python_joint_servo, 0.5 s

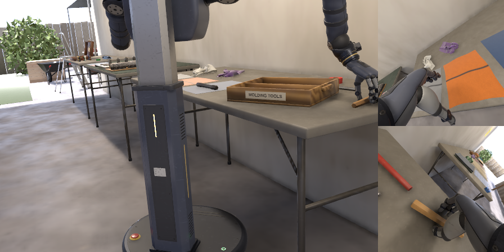R joints 61 110 -120 101 46 -54 142, 93 -695 817, 0 0 -100, -52 -86 0, 38, tips 15 20 125, 21 73 125, 4 73 126, -13 74 122, -28 76 109. L joints 52 28 -5 68 45 -90 -31, 670 350 1022, 0 0 -100, -86 50 0, 96, tips 15 12 123, 21 -106 124, 4 -106 125, -13 -107 122, -28 -104 102. Torso joints 737. Base. Camera -1280 -552 1086, 90 35 -25, 34 -94 -8
right.servo_j([1.057, 1.921, -2.096, 1.754, 0.811, -0.948, 2.482])
right.gripper.move(0.038)
right.move_thumb(0.015, 0.020, 0.125)
right.move_index(0.021, 0.073, 0.125)
right.move_middle(0.004, 0.073, 0.126)
right.move_ring(-0.013, 0.074, 0.122)
right.move_little(-0.028, 0.076, 0.109)
left.servo_j([0.916, 0.482, -0.089, 1.193, 0.790, -1.566, -0.539])
left.gripper.move(0.096)
left.move_thumb(0.015, 0.012, 0.123)
left.move_index(0.021, -0.106, 0.124)
left.move_middle(0.004, -0.106, 0.125)
left.move_ring(-0.013, -0.107, 0.122)
left.move_little(-0.028, -0.104, 0.102)
torso.move(0.737)
base.move(0.000, 0.000, 0.000)

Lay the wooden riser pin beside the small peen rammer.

right.gripper.move(0.021)
right.move_thumb(0.015, 0.028, 0.124)
right.move_index(0.021, 0.066, 0.125)
right.move_middle(0.004, 0.065, 0.125)
right.move_ring(-0.013, 0.065, 0.122)
right.move_little(-0.028, 0.067, 0.109)
base.move(0.000, 0.000, 0.001)
